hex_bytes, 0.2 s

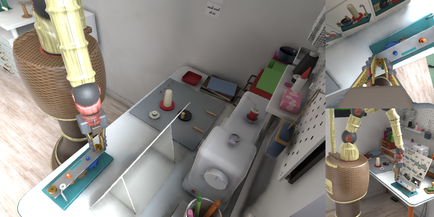R -197 716 482, 0 100 0, -85 0 -53, 22. Base. Camera 1542, 6 71 70, 100 -8 0

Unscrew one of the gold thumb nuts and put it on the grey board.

7FC7F37FF8038012E7E78800800800
